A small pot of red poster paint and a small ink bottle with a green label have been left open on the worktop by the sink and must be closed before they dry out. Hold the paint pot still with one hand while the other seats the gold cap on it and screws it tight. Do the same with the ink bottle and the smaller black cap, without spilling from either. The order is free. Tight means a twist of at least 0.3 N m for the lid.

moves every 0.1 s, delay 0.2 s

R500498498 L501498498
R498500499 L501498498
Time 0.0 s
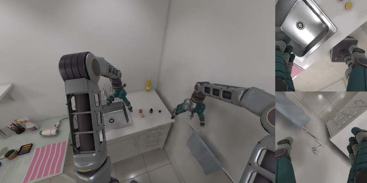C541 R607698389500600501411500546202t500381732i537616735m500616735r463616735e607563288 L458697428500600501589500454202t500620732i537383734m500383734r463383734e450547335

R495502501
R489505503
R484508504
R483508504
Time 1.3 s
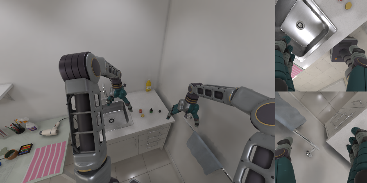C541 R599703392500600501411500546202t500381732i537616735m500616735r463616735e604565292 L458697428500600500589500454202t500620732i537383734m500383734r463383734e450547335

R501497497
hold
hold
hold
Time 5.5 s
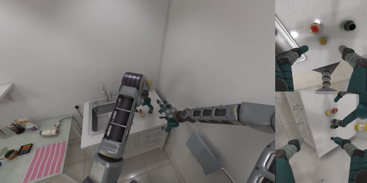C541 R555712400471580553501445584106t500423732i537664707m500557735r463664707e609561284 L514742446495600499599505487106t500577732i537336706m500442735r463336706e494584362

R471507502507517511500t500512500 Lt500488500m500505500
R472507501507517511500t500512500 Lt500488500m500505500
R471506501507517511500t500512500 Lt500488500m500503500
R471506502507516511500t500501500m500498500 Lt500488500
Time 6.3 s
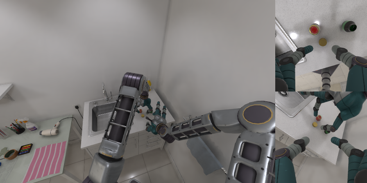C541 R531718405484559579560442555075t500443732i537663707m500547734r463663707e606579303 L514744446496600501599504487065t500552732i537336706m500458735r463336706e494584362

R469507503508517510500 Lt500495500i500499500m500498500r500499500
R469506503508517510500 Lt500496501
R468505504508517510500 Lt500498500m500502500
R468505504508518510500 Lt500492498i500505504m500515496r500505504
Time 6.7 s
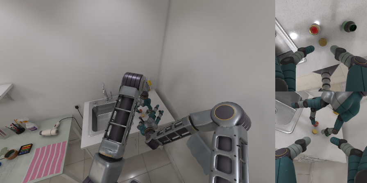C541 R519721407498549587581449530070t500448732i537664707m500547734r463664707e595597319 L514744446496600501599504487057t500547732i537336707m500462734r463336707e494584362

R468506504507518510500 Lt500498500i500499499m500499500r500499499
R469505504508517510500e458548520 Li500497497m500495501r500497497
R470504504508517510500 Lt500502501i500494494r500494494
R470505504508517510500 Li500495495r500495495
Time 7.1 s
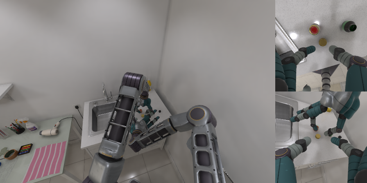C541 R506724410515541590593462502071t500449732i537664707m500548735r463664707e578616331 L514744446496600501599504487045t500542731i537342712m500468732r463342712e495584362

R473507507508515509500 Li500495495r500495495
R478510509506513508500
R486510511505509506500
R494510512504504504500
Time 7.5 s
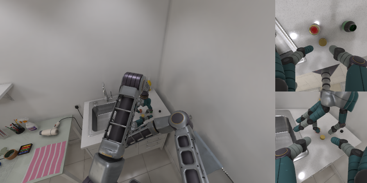C541 R495726413533536587594478473071t500449732i537664707m500548735r463664707e559634336 L514743446496600501599504487056t500544732i537340711m500459734r463340711e495583362

R500508511502501502500
R502506508
R501502504 Li500494495
hold
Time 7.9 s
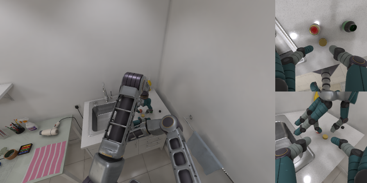C541 R491731417541535584591485462071t500449732i537664707m500548735r463664707e550643336 L514743446496600501599504487056t500544732i537339710m500459734r463339710e495583362

Li500496496r500494495
Li500500499
Li500501501r500496496
Lr500500499
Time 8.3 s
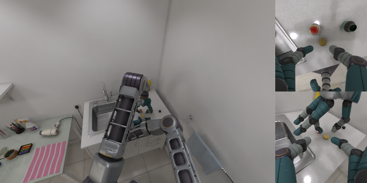C541 R491733419540535585592485463071t500449732i537664707m500548735r463664707e550643336 L514743446496600501599504487056t500544732i537335706m500459734r463339709e495584362

Lr500501501
L501496497
R502497498
hold
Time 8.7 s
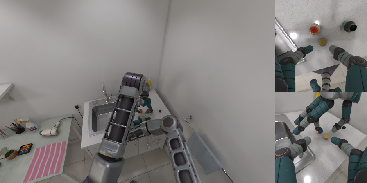C541 R491733419540535585592485463071t500449732i537664707m500548735r463664707e551643336 L514743446496600501599504487056t500544732i537335706m500459734r463336706e495584362

R501498499
hold
R500498499 Lt500499500m500501500
L502502498
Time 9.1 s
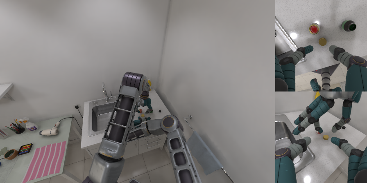C541 R492732419540535585592485463071t500449732i537664707m500548735r463664707e551643336 L514743445496600501599504487056t500544732i537336707m500459734r463336707e495583362

L503508498
L503515500
L503520501
L503519500
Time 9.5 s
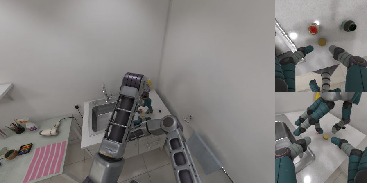C541 R492732419540535585592485463071t500449732i537664707m500548735r463664707e551643336 L515745445496600501599504487055t500543732i537336707m500460734r463336707e496584362

L502515499
L501508499
L500505498
hold
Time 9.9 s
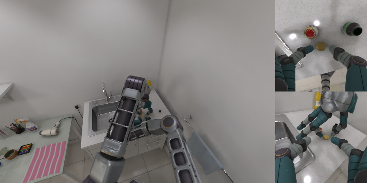C541 R492733419540535585592485463071t500449732i537664707m500548735r463664707e551643336 L516753446496600500599504487054t500543732i537336707m500460734r463336707e498591365

hold
hold
Lt500499500m500501500
Lt500493500m500507500
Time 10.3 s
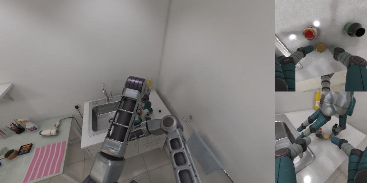C541 R492732419540535585592485463071t500449732i537664707m500548735r463664707e551643336 L516756446496600501599504487054t500543732i537336707m500460734r463336707e498592366

Lt500488500m500512500
Lt500488500m500512500
Lt500499500m500502500
Lt500496499i500503502m500506498r500503502
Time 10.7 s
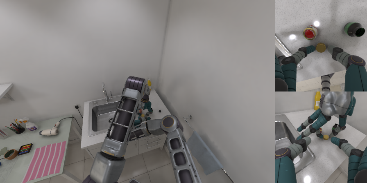C541 R492732419540535585592485463071t500449732i537664707m500548735r463664707e551643336 L516756446496600501599504487039t500536732i537336707m500468734r463336707e498592365

Lt500494498i500508507m500509497r500508507
Lt500492498i500510508m500511497r500510508
Li500510508r500510508
Li500510508r500510508
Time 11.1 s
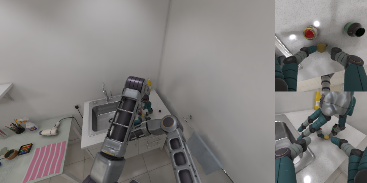C541 R492732419540535585592485463071t500449732i537664707m500548735r463664707e551643336 L516756446496600501599504487032t500532731i537339709m500472734r463339709e498592365

Li500510507r500510507
Lt500494498i500511507r500511507
Li500511507r500511507
Li500511507r500511507
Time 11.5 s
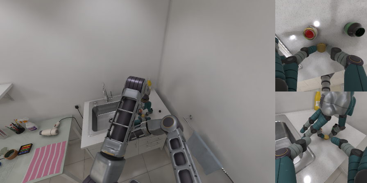C541 R492732419540535585592485463071t500449732i537664707m500548735r463664707e551643336 L516756446496600501599504487030t500531731i537353720m500473734r463353720e498592366

L500496498i500511506r500511506
L500493498
L500490499i500506503r500505503
L500487499i500506503r500506502
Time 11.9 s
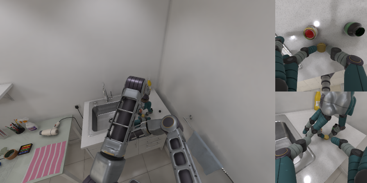C541 R492732419540535585592485463071t500449732i537664707m500548735r463664707e551643336 L516755446496600501599504487030t500531731i537367728m500473734r463367729e498592365

L500481499
L500474499500502500500e493490498
L499471501500506500500i500503501m500509497r500502501
L497474504500511500500
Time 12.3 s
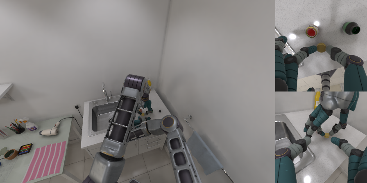C541 R492733419540535585592485463071t500449732i537664707m500548735r463664707e551643336 L516749446496600501599504487030t500531731i537373732m500473734r463374731e497588364

R502501503 L497482507499517500500
R505504510 L497490510499522500500
R510509519e504512500 L495495512499524501500
R513514527 L495496512500525500500
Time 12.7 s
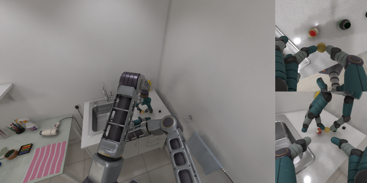C540 R492734421540535585592485463071t500449732i537664707m500548735r463664707e551644337 L515740449496600502594504466030t500531731i537376732m500473734r463375732e492583363

R517516532 L496496512500525500500
R518514534 L495494512500525500500
R517514533 L495496511500524500500
R515514530 L496497511500523499500
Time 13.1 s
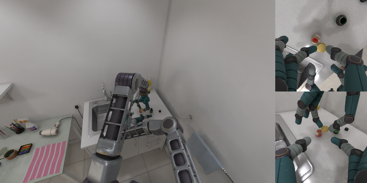C541 R498740434541534584591485462071t500449732i537664707m500548735r463664707e552647336 L513738455497600503573504432030t500531731i537376732m500473734r463376732e486585365

R512511523 L497499509500519500500
R509506516 L496500507500515500500
R504502507 L499500503500509500500
L499500500501504500500
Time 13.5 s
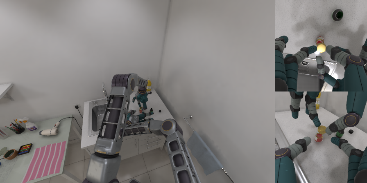C541 R504746446541534584591485462071t500449732i537664707m500548735r463664707e552652335 L511739460498600503546504411030t500531731i537376732m500473734r463376732e481589368

L501500499501501500500
hold
R501498499
hold
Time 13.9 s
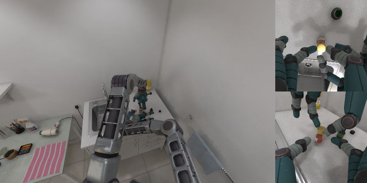C541 R504747448540535585592485463071t500449732i537664707m500548735r463664707e553653336 L510739461499600504540504409030t500531731i537376732m500473734r463376732e480591369

Rt500501500m500499500
R501502502t500502500i500499500m500496499r500499500
R502507506t500501500i500499500m500499500r500499500
R504513511t500503500i500499501m500496499r500499501
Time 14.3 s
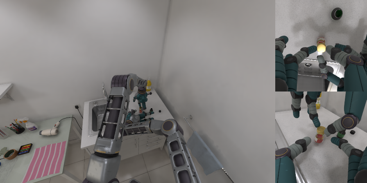C541 R504747448540535585592485463071t500449732i537664707m500548735r463664707e553652336 L510740461499600504541504409030t500531731i537376732m500473734r463376732e480591369

R505517515t500501500i500501499m500501500r500501499 L500498499500501500500
R507514516
R506509513
R506503510i500501499r500501499
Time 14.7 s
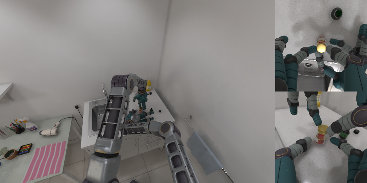C541 R506753453541535585591485462066t500451732i537664707m500545734r463664707e550658335 L510740461499600504540504408030t500531731i537376732m500473734r463376732e480591369

R504500507
R503498503
hold
Rt500499501
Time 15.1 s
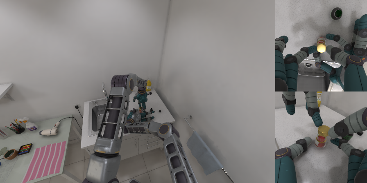C541 R508756459540534585592485462067t500451732i537664706m500547734r463664706e549661335 L510739461499600504540504408030t500531731i537376732m500473734r463376732e480591369

Rt500501501m500499501
Rt500507500m500494500
Rt500512500m500489501
Rt500513500m500488500
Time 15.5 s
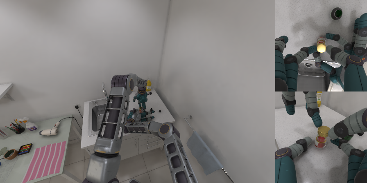C541 R508756459540535585592485463067t500451732i537664706m500547734r463664706e550660335 L510739461499600504540504408030t500531731i537376732m500473734r463376732e480591369

Rt500512500m500488500
Rt500502499m500497499
Rt500509497i500495504m500487496r500495504
Rt500517494i500491507m500475491r500491507
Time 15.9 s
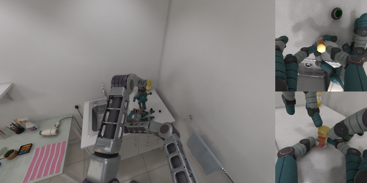C541 R508756459540535585592485463040t500465732i537664706m500533735r463664706e550660335 L510740461499600504540504408030t500531731i537376732m500473734r463376732e480591369

Rt500525491i500490508m500464486r500490508
Rt500524491i500490508m500465486r500490508
Ri500490507r500490507
Ri500490507r500490507
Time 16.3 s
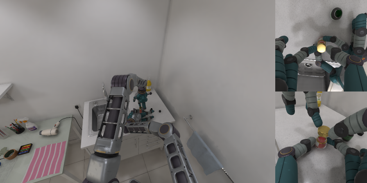C541 R508756459540535585592485463034t500467731i537655713m500529733r463655713e550660335 L510740461499600504540504408030t500531731i537376732m500473734r463376732e480591369

Rt500523492i500489507r500489507
Ri500489507r500489507
Ri500489506r500489506
Ri500489506r500489506
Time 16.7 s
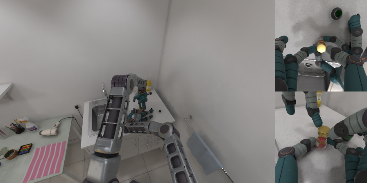C541 R508756459540535585592485463033t500468731i537643722m500529733r463643722e550660335 L510739461499600504540504408030t500531731i537376732m500473734r463376732e480591369

Ri500490505r500490505
Ri500492504r500492505
Ri500493504r500492504
Ri500495503r500492504
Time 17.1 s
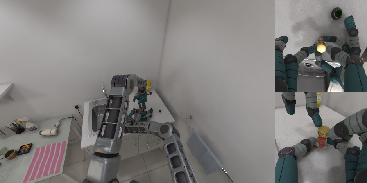C541 R509756459540535585592485463033t500468731i537630729m500529733r463634727e549660335 L510739461499600504540504408030t500531731i537376732m500473734r463376732e480591369

L500500498
L500504497
Rr500494503 L499506497
L499506498
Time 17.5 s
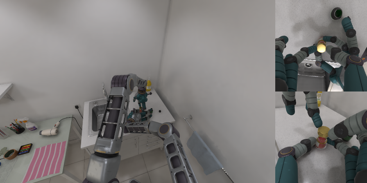C541 R509756459540535585591484463033t500468731i537625732m500529733r463630729e549660335 L510740461499600504540504408030t500531731i537376732m500473734r463376732e480591369

L500505498
L501505498
L501505498
L500504499
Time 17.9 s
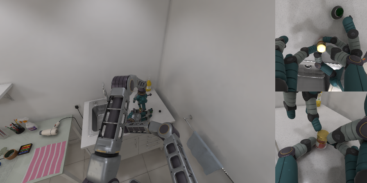C541 R509756459540535585591484463033t500468731i537624732m500529733r463630729e549660335 L510744460499600504540504408030t500531731i537376732m500473734r463376732e480593370

L500502499t500496499m500507498
Lt500498500i500494497m500504499r500494497
Li500489495r500490495
Li500487493r500488494
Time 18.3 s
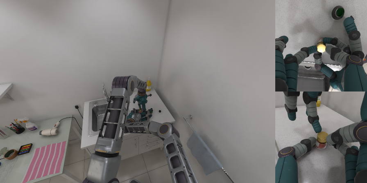C541 R509756459541535585591484463033t500468731i537624732m500530733r463629729e549660335 L510745461499600504540504408028t500530731i537376732m500474733r463375732e480594371

L500501498500501500500i500489494r500489494
L500501498500516500500i500490494r500489494
L500501497500534500500i500490494r500489494
L499501497500544500500i500491494r500491494
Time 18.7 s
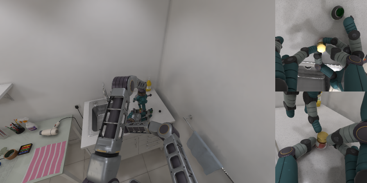C541 R508756459541535585591484463033t500468731i537624732m500530733r463629729e549660335 L510745461499600504536504407029t500531731i537362725m500474733r463363726e480594371

L499501497500546500500i500493495r500494496
L500500497500546500500i500495497r500496497
L500500497500545500500
L499500497500545500500e480516509
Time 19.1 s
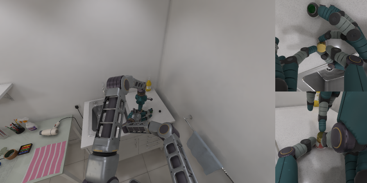C541 R509756459540535585591484463033t500468731i537624732m500530733r463629729e549660335 L510745460502600504471504404029t500531731i537352719m500474733r463352719e473595372

L499500497500544500500m500504499r500499499
L500500498500529500500t500499500m500502500
L500500498500510500500t500501500m500499500r500501500
L501500498m500499500
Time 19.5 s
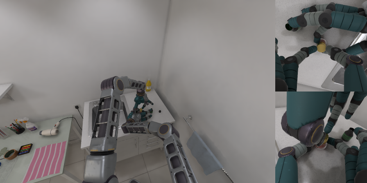C541 R509757459540535585591484463033t500468731i537624732m500530733r463629729e549661335 L510746460504600502418504444029t500531731i537349718m500474733r463350718e464598373

Lt500502500m500498500
Lt500503500m500498500
Lt500506500i500499499m500495500r500498500
Lt500510500i500493495m500490500r500492495
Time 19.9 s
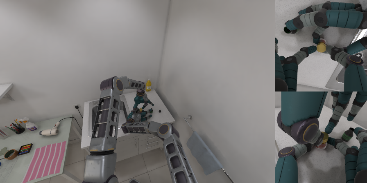C541 R508757459541535585591484463033t500468731i537624732m500530733r463629729e549661335 L510746460504600502416504446032t500532731i537349718m500471734r463351718e463599374

Lt500508500i500490492m500490501r500490492
L501497498t500505500i500490492m500494501r500490492
L501497498500499500500i500494495r500492493
L500498499500484500500i500494494r500495496
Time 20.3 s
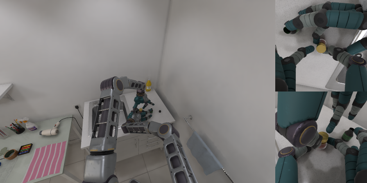C541 R508757459540535585591484463033t500468731i537624732m500530733r463629730e549661335 L510747460504600502416504446050t500541732i537342712m500462734r463343713e463599373

L500499499500465500500i500496496r500499499
L501499499500456500500r500496496
L501498499500455500500r500498498
L500498499500455500500r500497497
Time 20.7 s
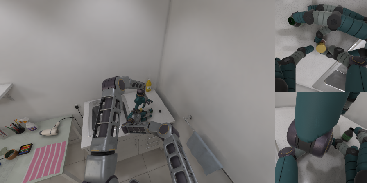C541 R509757459541535585591484463033t500468731i537624732m500530733r463629730e549661335 L510747460503600503433504426052t500542732i537337708m500461734r463338709e466597373

L500498499500455500500r500496496
L501498499500455500500
L501498499500457501500t500499500m500501500r500497497
L501498498500472501500t500493500m500507500
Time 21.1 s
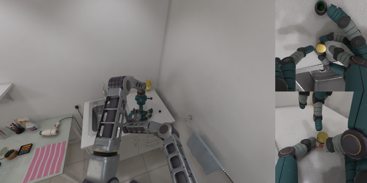C541 R509757459541535585591484463033t500468731i537624732m500530733r463629730e549661335 L510747460501600504509504400052t500542732i537336707m500461734r463339709e475595371

L502498498501491500500t500489500m500511500
Lt500497500i500501501m500505499r500497497
L500498499i500499500m500501500r500496496
R500499499 Lt500497500m500503500
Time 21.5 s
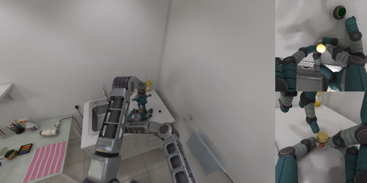C541 R508757459541535585591484463033t500468731i537624732m500530733r463629730e549661335 L510747460499600504543504410038t500535732i537336707m500468735r463340710e481594371

Lt500496499i500501501m500506499r500496496
Lt500500501i500501500m500500501r500495495
L500498498t500501500m500501500
Lt500495498i500500499m500509497r500497497
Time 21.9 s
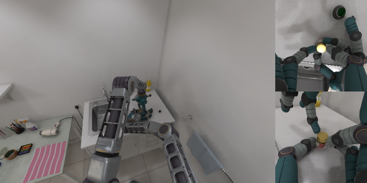C541 R508757459541535585591484463033t500468731i537624732m500530733r463629730e548661335 L510747460499600504541504409034t500533731i537337708m500471734r463342712e481594371

Lt500488496i500502502m500519493r500501501
Lt500484495i500506505m500524491r500506505
L501498498500501500500i500508506m500522492r500509507
L501498498500515500500i500509507r500510507
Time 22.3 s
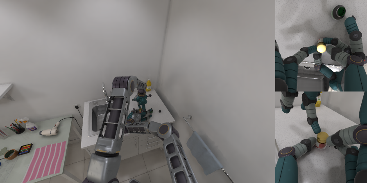C541 R508757459541535585591484463033t500468731i537624732m500530733r463629730e549661335 L510747460499600504541504409031t500532731i537345715m500473733r463344714e481594370

L500499498500534500500i500508506r500508506e483509506
L499499498500544500500i500508505r500504503
L499498499500546500500i500504503
L500499499500545500500
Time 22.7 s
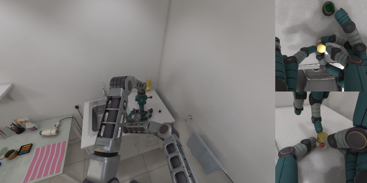C541 R508757459541535585591484463033t500468731i537624732m500530733r463629730e548661335 L510747460500600504508504400030t500531731i537354722m500473733r463358725e477595371

L500499499500544500500i500503502r500501500
L499499499500544500500i500501501
L499499499500543500500
L499499499500528500500i500497498r500505503
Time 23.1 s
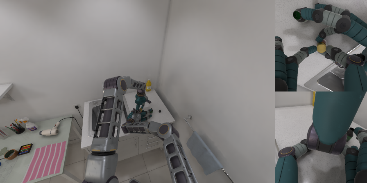C541 R508757459540535585591484463033t500468731i537624732m500530733r463629730e549661335 L510747460503600503440504420030t500531731i537360726m500473733r463359725e468597373

L500499499500509500500r500507504
L500498499
hold
Lt500489497m500519494r500503501
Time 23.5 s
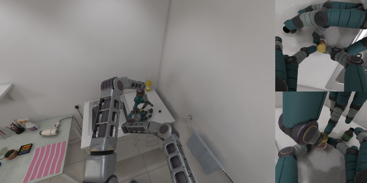C541 R508757459540535585591484463033t500468731i537624732m500530733r463629730e549661335 L510747460504600502416504446030t500531731i537358724m500473733r463364727e464600374

Lt500495499m500508498r500501500
Lt500501500m500499500r500498499
hold
L500499498t500502500m500499500
Lt500502500m500499500
Lt500505500i500499499m500496500r500499499
